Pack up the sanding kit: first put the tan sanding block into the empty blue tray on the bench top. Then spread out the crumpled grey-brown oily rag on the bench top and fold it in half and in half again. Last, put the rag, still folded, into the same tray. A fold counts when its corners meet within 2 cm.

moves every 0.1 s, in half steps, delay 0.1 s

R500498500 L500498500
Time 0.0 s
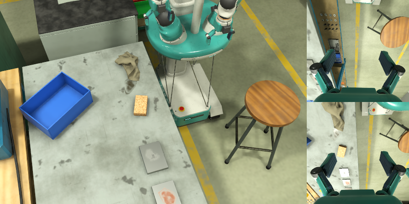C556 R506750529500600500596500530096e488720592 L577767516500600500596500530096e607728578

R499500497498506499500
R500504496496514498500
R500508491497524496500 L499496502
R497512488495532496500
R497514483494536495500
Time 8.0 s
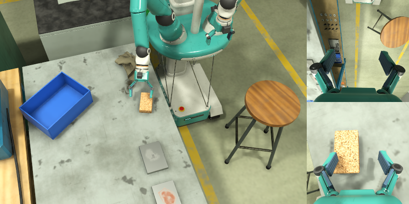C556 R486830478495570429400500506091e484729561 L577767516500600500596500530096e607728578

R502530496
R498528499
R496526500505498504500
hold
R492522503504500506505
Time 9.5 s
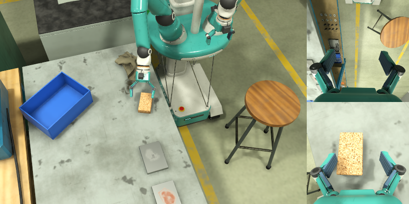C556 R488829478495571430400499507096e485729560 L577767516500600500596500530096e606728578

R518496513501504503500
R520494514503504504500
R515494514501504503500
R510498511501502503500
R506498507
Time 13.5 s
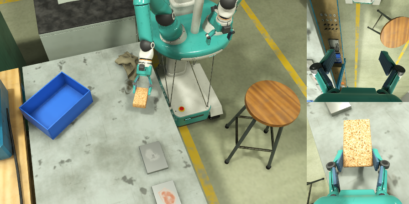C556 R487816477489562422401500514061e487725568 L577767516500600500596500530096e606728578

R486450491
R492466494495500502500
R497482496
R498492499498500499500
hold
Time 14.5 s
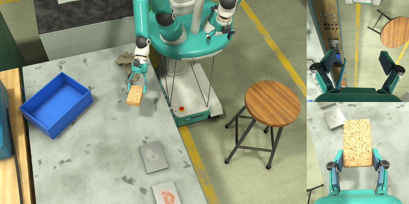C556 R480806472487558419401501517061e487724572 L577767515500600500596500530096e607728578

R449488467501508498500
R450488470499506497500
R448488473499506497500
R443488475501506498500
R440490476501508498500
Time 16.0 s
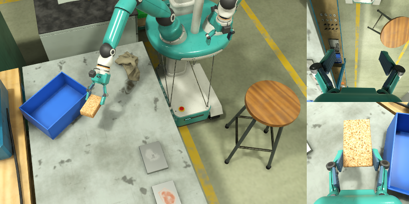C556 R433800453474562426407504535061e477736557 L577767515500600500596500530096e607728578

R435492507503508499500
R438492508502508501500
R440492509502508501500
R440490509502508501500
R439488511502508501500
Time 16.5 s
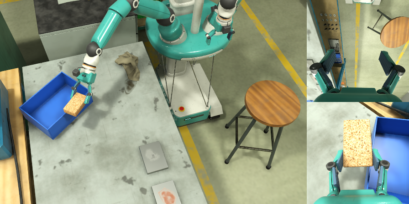C556 R415799454469564429409503542061e472741554 L577767516500600500596500530096e607728578

R439490515504508502500
R440490520504510502500
R439490522503510499500
R442490523503508499500
R449490524502508501500
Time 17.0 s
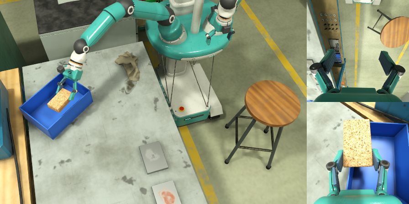C556 R398797459464566434413502549061e466748552 L577767516500600500596500530096e607728578

R457490521504508502500
R466490519502506501500
R476494513502504501500
R488494507
hold
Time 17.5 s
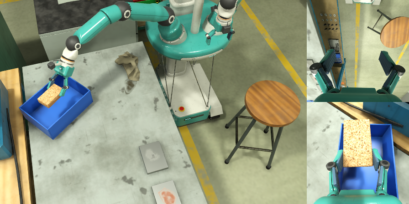C556 R389795463460567438416500554061e463753551 L577767516500600500596500530096e607728578

hold
hold
R495512496
R492528489
R490542484501500498500
R488548483501502498500
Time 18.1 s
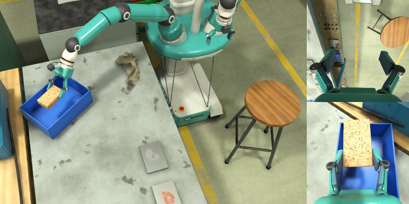C556 R387800462460567438416500554061e461758548 L577767516500600500596500530096e607728578

R489552486503502499500
R491550487
R490550489501500498500
R491552491501500498500
R493552492
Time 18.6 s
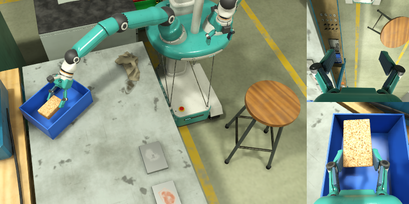C556 R385814458461569440416500555061e458767544 L577767516500600500596500530096e607728578

R495550491500500500500
R494544493
R494538493501500498500
R495528496
R497520496
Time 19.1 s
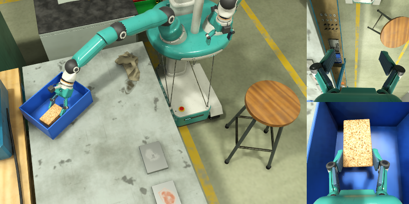C556 R383828456461570440416500555061e456778541 L577767516500600500596500530096e607728578

R498508499
hold
hold
hold
R500496500
R500498500
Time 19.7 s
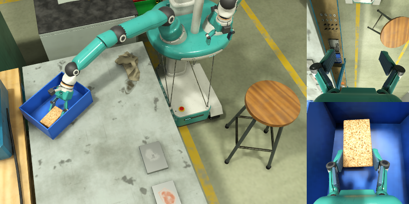C556 R383831455462570440416501555061e456782540 L577767516500600500596500530096e607728578

R499502502
R500504504
R501506503
R502504501
R500506500
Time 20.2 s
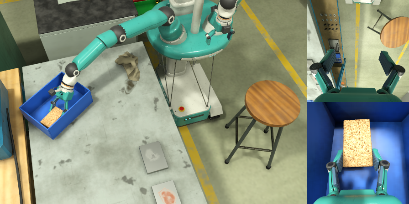C556 R383833455462570440416501555061e456782540 L577767516500600500596500530096e607728578

R500504500
R501504503
R502498501
hold
hold
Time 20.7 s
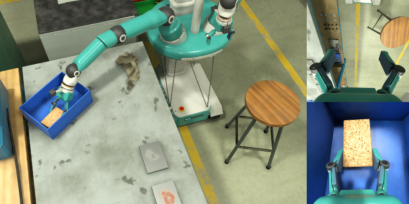C556 R383833455461570440416501555061e456782540 L577767516500600500596500530096e607728578

hold
hold
hold
R500498500500500500519
hold
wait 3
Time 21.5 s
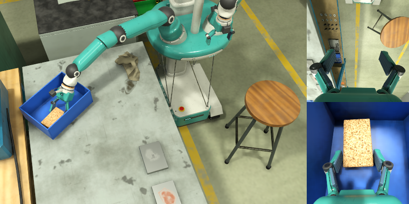C556 R383834455462571441416500555076e456782540 L577767515500600500596500530096e607728578

hold
R501484503
R501454507
R505430509
R510426511503500499500
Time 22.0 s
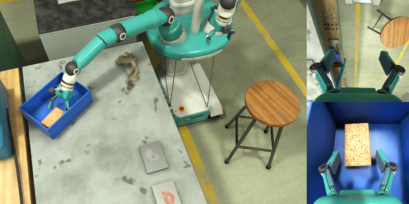C556 R383828456461570440416500555080e456779541 L577767515500600500596500530096e607728578

R512428512503498499500
R510428516503496499500
R513426519504496497500
R514426522504496497500
R513438519504496497500
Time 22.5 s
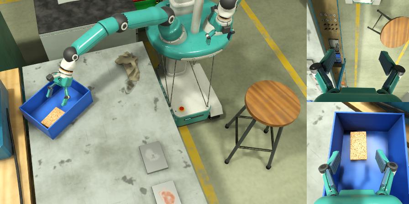C556 R387808460464572441415500553080e459766545 L577767516500600500596500530096e606728578

R508466511503498499500
hold
hold
hold
hold
R512494503505492503503
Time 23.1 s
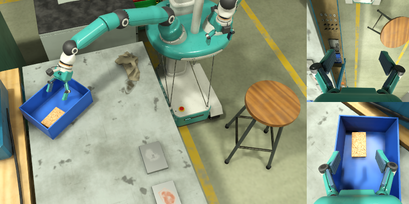C556 R388802462465573442414500552080e460761546 L577767515500600500596500530096e607728578

R525492503511484505497
R536488504514476509500
R542488505517472510494
R546488502519470511500
R547492503520470509500
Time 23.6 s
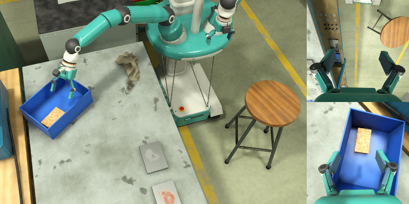C556 R395801463469577444407489536076e463756548 L577767516500600500596500530096e607728578

R548494505518470509500
R550492506517468510497
R549492508517468510500
R548494510516468508500
R547496513516468508500
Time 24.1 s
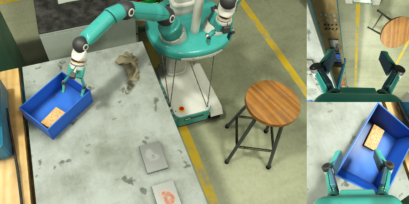C556 R409799464477583450403475504072e468749549 L577767516500600500596500530096e606728578

R547496513515468510497
R548494516515468510500
R548498516516468508500
R547500518514468507500
R546502520514466507497
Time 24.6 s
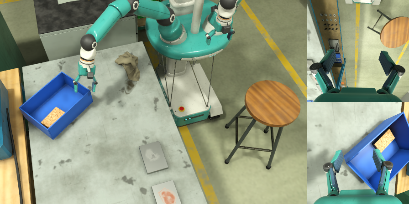C556 R422799468483589457410469470069e472742552 L577767516500600500596500530096e606728578

R545500521514466507500
R544500523514466507500
R546502524513466506500
R546504524513466506497
R544504528513466506500
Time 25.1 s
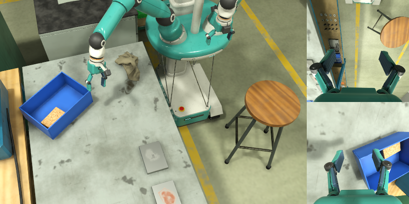C556 R435801474490593464427469439066e476736557 L577767515500600500596500530096e606728578

R542506529513466506500
R540506528511466505500
R541506526511466505497
R541506526511466505500
R539508530511464505500
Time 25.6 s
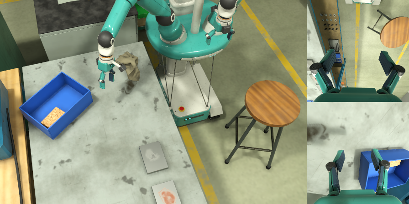C556 R447803482494596472453473416060e480731561 L577767516500600500596500530096e606728578

R539510534511464505500
R537510538512466503497
R537512538512466503500
R538516536509464504500
R537516538510464502500
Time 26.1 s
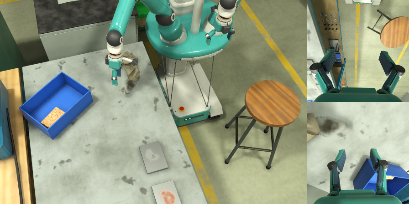C556 R458807491497598481486480403057e483728566 L577767516500600500596500530096e606728578

R536514541510466502497
R534516540510466502500
R532518540510464502500
R533516542510464502500
R535514543510464502497
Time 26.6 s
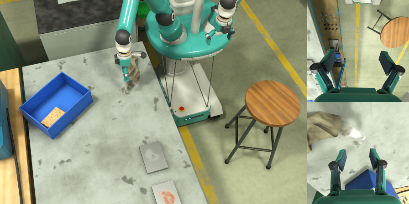C556 R467813502499599489520489403054e485725571 L577767516500600500596500530096e606728578

R533514542509464500500
R528514540509466500500
R525514536508468502500
R522514533508472502500
R518512526506478501500
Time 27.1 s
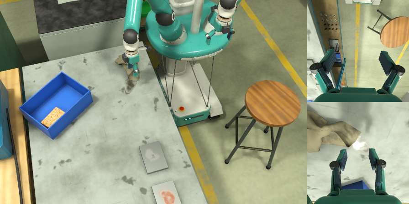C556 R476817513500600497552497414051e487723576 L577767516500600500596500530096e606728578

R513508519504484500503
R507502512503492499503
R503498504501498498503
R500498500501502498503
R499498502500502500496
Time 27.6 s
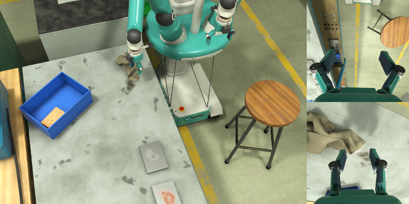C556 R479820518500600500562500422054e488722577 L577767516500600500596500530096e607728578

hold
R500496500
hold
hold
hold
